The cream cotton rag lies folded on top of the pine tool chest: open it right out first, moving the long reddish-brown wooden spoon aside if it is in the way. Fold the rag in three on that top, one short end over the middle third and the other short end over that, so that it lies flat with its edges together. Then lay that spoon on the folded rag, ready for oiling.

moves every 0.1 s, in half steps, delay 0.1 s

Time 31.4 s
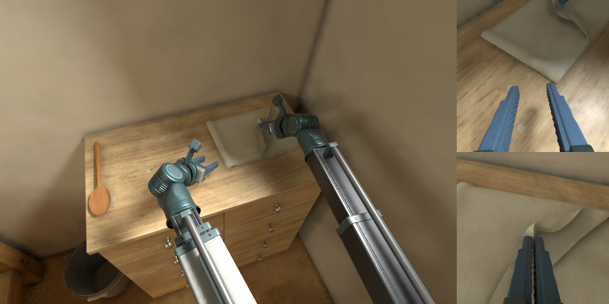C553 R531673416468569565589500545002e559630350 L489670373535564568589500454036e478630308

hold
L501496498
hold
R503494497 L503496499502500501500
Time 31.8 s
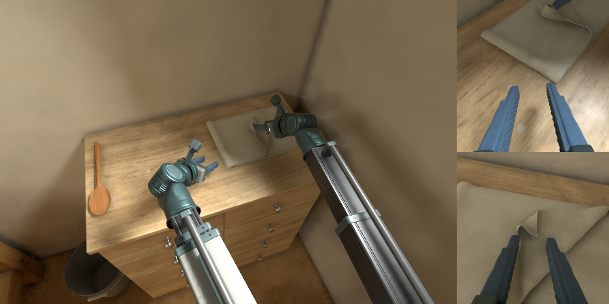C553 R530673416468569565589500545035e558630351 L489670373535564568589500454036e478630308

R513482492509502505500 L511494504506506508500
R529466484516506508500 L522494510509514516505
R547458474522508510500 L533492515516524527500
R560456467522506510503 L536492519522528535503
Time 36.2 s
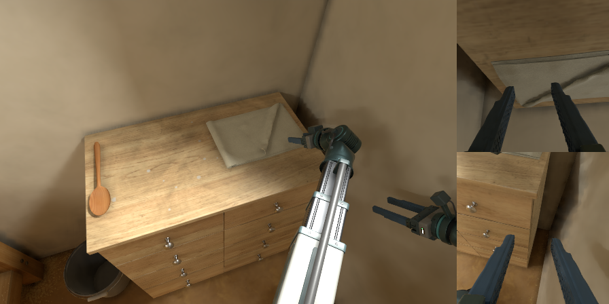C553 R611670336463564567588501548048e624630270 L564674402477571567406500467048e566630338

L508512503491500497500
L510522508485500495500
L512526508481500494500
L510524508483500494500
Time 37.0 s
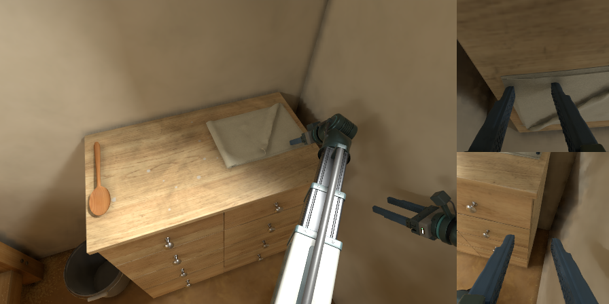C553 R611670336463564567588501548048e624630270 L567682405481583553406500467048e567630349

L499504497496500499500
L499504497496500499500
hold
hold
R499500502 L501498498502500501500
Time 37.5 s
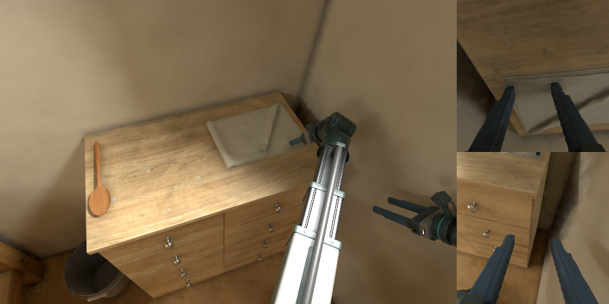C553 R611670336463564567588500548048e624630270 L567682405482584552405500467048e567630350

L501496498504500501490
hold
L499496497
hold
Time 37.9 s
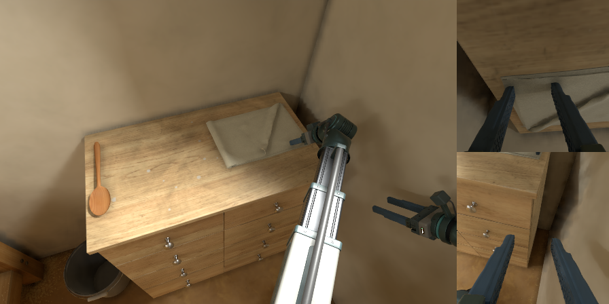C553 R611670336463564567588501548048e624630270 L567682405481583553405500468048e567630349

hold
hold
L501496498500500500490
hold
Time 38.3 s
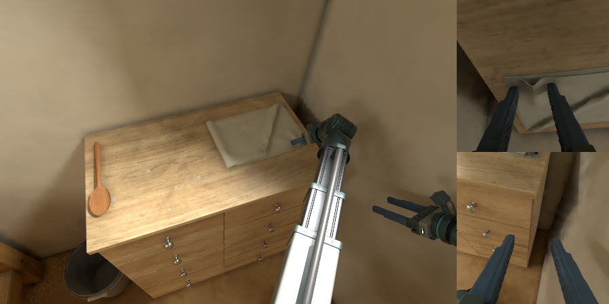C553 R611670336463564567588501548048e624630270 L567682404482583553405500468038e567630349

hold
hold
L500498500500500500490
hold
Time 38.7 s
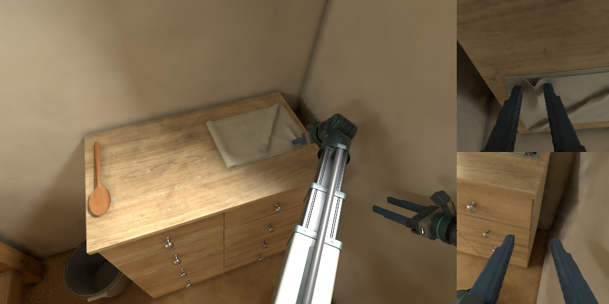C553 R611670336463564567588501548048e624630270 L567682404481583553405500468021e567630349

L498496499502500501491
hold
L499496497
L501496498503500499495
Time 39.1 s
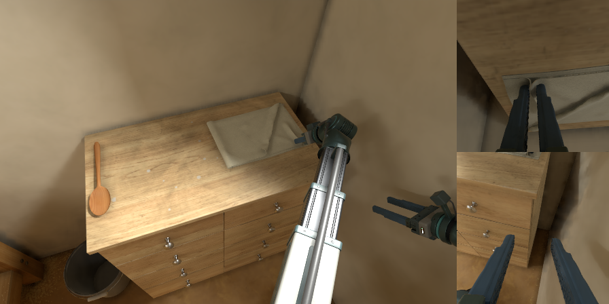C553 R611670336463564567588501548048e624630270 L567682405481582553405499468009e567630349

L501496498501500498495
L501498498500500500500
hold
hold
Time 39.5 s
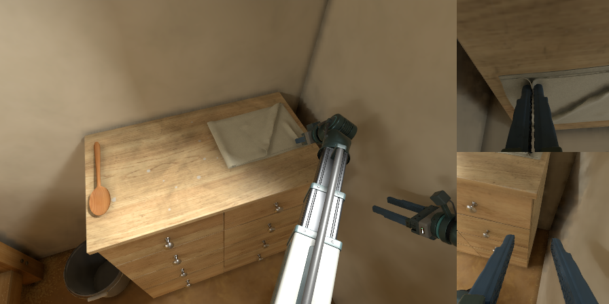C553 R611670336463564567588501548048e624630270 L567682405481582554405500467003e567630348

L499496497
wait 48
L491492495507496492500
R498498499 L482484492517492482500
R497496503 L468476489523488470500
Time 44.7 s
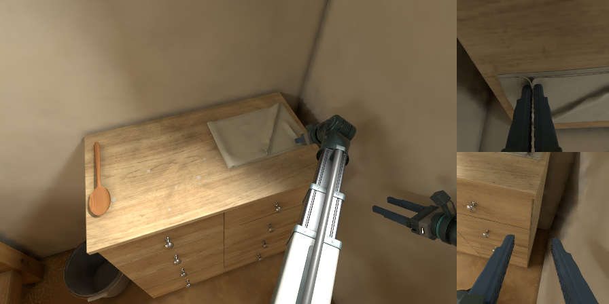C553 R611670336463564567588501548048e624630270 L566681404484581556406505466003e566630347

R494496504 L458468486529486459500
R494498506 L453464484527486452500
R493498508 L451464483523486451500
R492498510 L448462485519484449500
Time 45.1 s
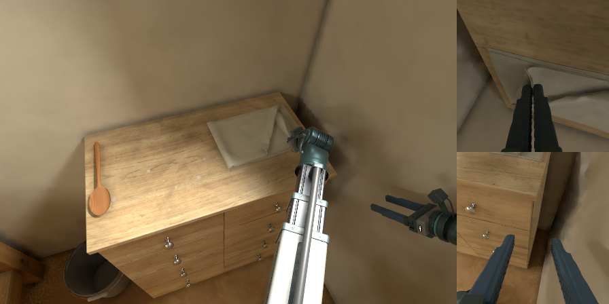C553 R610670338463564567588500548048e624630272 L557675402501572569416538461003e551630336

R492498512500504500500 L444462483518484447500
R489498515501506498500 L441462482514484448500
R488496517501508498500 L437464481508484446500
R487496519500510500500 L435468480503486446500
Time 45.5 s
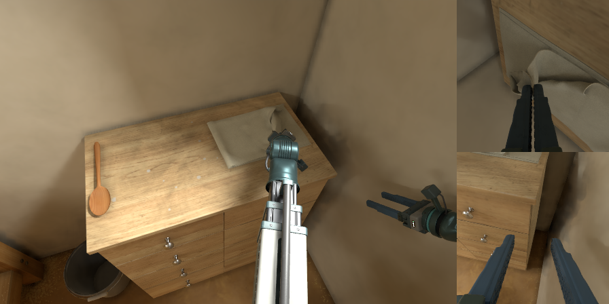C553 R608670341465564568589500545048e622630274 L545668398517561577443570458003e532630326

R487496519500510500500 L433470479499486447500
R484498522500510500500 L431474481495486446500
R483498526500510500500 L427476479491488446500
R479498531500510500500 L424480481489488446500
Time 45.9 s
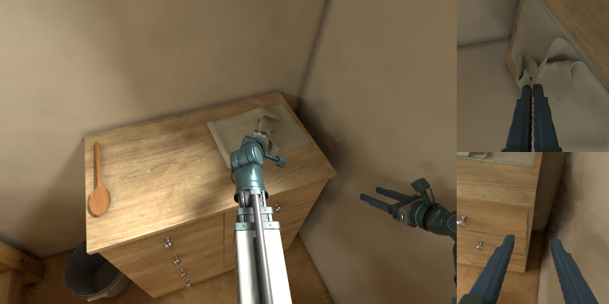C553 R604670346470564571592500539048e617630276 L531663394532553579479585452003e514630320

R478498535500510500500 L420480479484488446500
R476498538500508500500 L417480478484488448500
R473496544 L413480475481486449500
R468496550500502500500 L412480468481482451500
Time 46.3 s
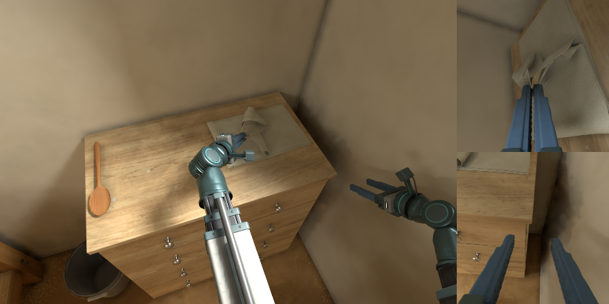C553 R599670354475564572594500533048e612630282 L513659390545547576516580442003e494630318

R464496555 L407480462481480451500
R459498564 L405480455480480453500
R454498573 L405480451482478454500
R449500582498500499500 L409482446479478455500
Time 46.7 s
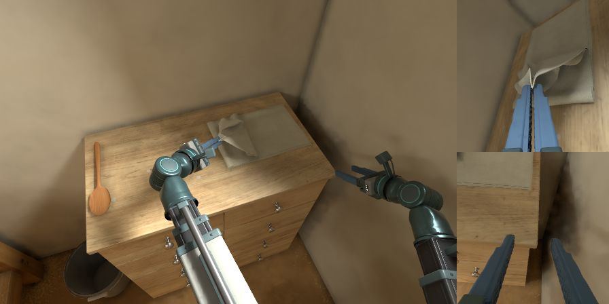C553 R591670367475564572595500532048e605630294 L493656382549541577550558436003e476630312

R447500588 L411484445477478454500
R447502588498500499500 L417490451475478456500
R445504587496500499500 L426496456472478457500
R445506587494500498500 L435504461471480461500
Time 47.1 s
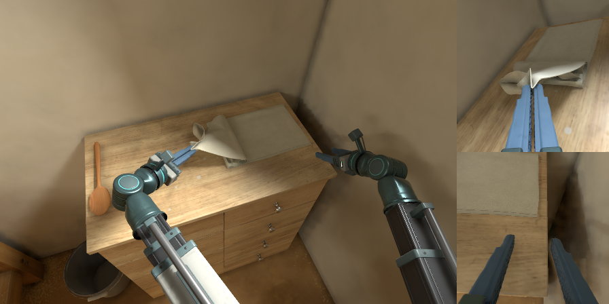C553 R579671386476566571595500532048e596630313 L474654371550538578575526440003e461630303

R448510586492498497500 L444508466472482465500
R457510570492498497500 L458510475479488480500
R468506550494500498500 L472510482489496494500
R483500524 L487504489
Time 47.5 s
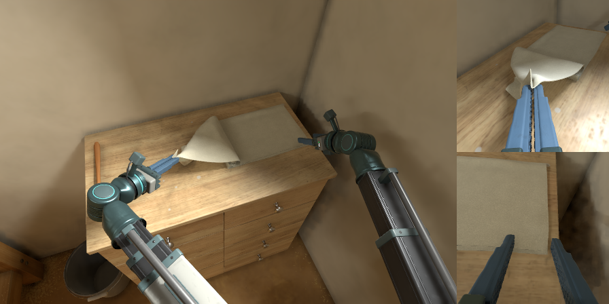C553 R569674403477570568594500533048e587630333 L463656365549541577584500446003e451630299

L497500495499500502500
hold
hold
L501496498
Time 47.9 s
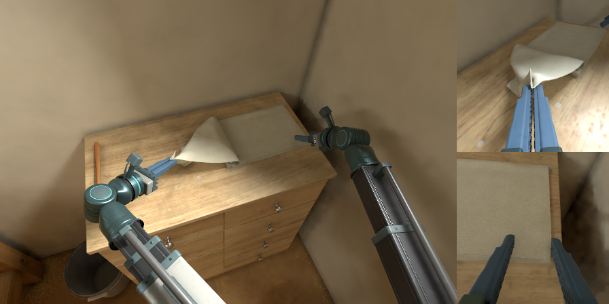C553 R567674405477570567595500533048e585630337 L462657365549542576584500446003e450630298

hold
R501498498
L503496497
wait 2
L503496499
hold
R501500498497500501500
R501506496494500500500
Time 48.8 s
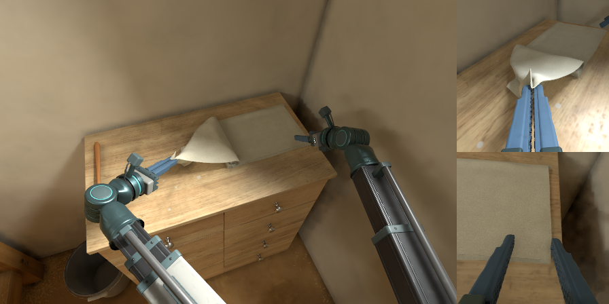C553 R567674405477571567595500533048e584630337 L463657365549542577584500446003e450630299

R501514496489500496500
R501524496483500494500
R501524496481500494500
R502520494485500495500
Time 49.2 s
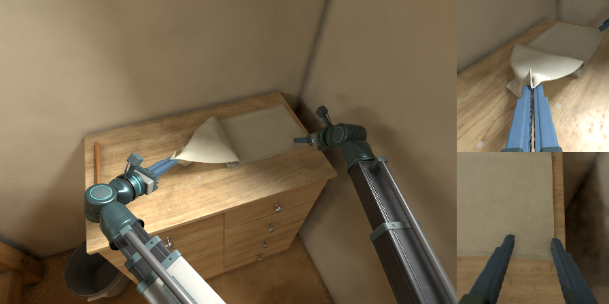C553 R567679405479577560595500532048e584630340 L463657365549542577584500446003e450630299

R502514494487500496500
R501510496491500497500
R501506498492500497500
R501504498494500498500
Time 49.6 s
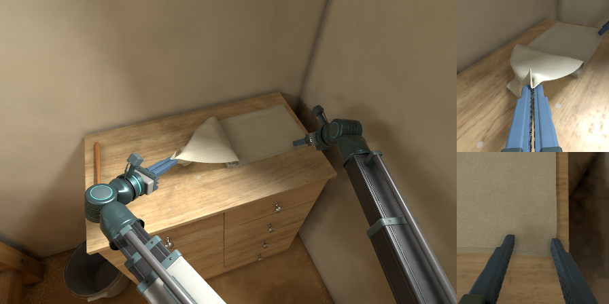C553 R567682404482583553595500532048e582630345 L463657365549542577584500446003e450630298

hold
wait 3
R501498498500500500490
hold
hold
